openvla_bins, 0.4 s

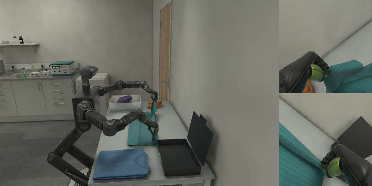R 119 327 1542, 13 94 30, 99 -14 -1, 0, tips 15 34 123, 21 48 125, 5 45 125, -13 47 122, -28 49 109. L 159 84 1964, 12 95 30, -99 13 1, 0, tips 14 -38 125, 21 -51 126, 4 -48 126, -12 -47 122, -28 -49 109. Base. Camera 852, -2 -95 -30

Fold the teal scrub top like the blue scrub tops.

124 129 128 128 132 115 0 128 128 128 128 128 128 128 128 128 128 128 128 128 128 128 86 127 125 128 131 119 0 128 128 128 128 128 128 128 128 128 128 128 128 128 128 128 128 128 128
